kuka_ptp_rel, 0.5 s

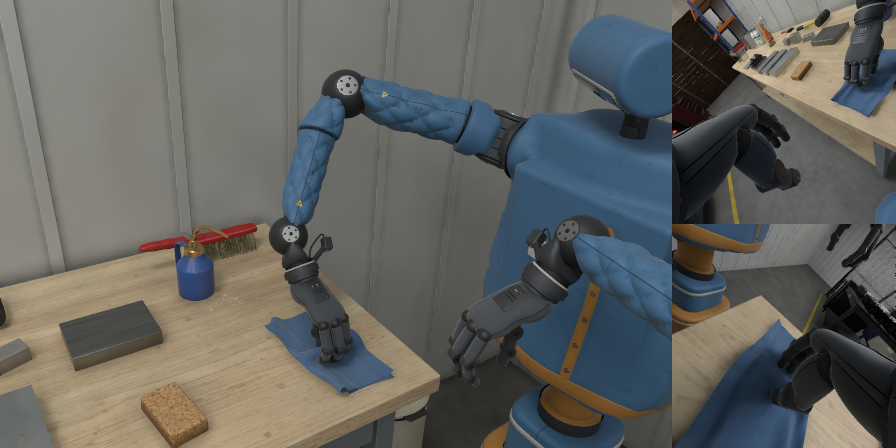R joints -64 141 25 95 -7 36 70, 446 -247 17, 0 1 -100, -10 100 1, 31, tips 17 25 123, 26 71 124, 6 73 124, -15 69 121. L joints 97 34 -91 138 -124 87 -91, 380 61 173, 0 0 -100, -96 29 0, 45, tips 17 -16 124, 26 -77 125, 6 -77 125, -15 -77 121. Torso joints 414. Camera 951 518 742, -50 -74 -45, -84 54 3

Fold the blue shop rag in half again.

R: PTP_REL {A1 -0.07, A2 -0.03, A3 0.00, A4 -0.06, A5 0.00, A6 0.02, A7 -0.07}
R: GRIP(17.8)
R: SET_thumb({thumb_x 0.0, thumb_y 4.6, thumb_z 0.3})
R: SET_index({index_x -0.5, index_y -4.9, index_z 0.0})
R: SET_middle({middle_x 0.0, middle_y -4.1, middle_z -0.2})
R: SET_ring({ring_x 0.6, ring_y -5.6, ring_z -0.1})
L: GRIP(44.8)
